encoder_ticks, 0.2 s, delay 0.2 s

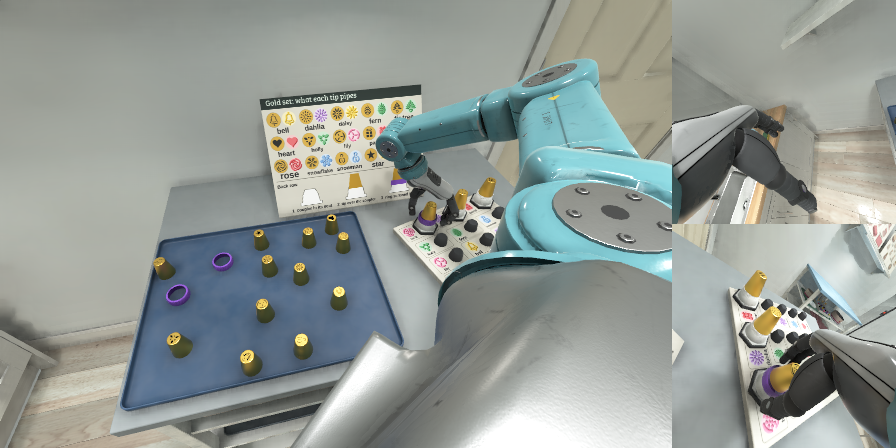R joints 89 83 -117 81 82 -92 162, 255 -626 882, 0 0 -100, -95 -32 0, 60, tips 15 9 125, 21 84 125, 4 84 125. L joints 124 26 -54 64 67 -115 31, 520 226 1426, 0 0 -100, -100 0 0, 96, tips 15 12 123, 21 -106 124, 4 -106 125. Torso joints 346. Base. Head -52 46. Camera 105 -63 1403, 43 -55 -72, -79 -62 0
3059,2991,722,2970,2978,1000,3888,60,15,9,125,21,84,125,4,84,125,3461,2340,1435,2778,2814,739,2400,96,15,12,123,21,-106,124,4,-106,125,346,0,0,2048,1457,2572

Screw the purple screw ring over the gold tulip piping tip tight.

3049,3074,732,3149,2758,1057,3719,60,15,9,125,21,84,125,4,84,125,3461,2340,1435,2778,2815,738,2400,96,15,12,123,21,-106,124,4,-106,125,346,0,0,2048,1457,2572
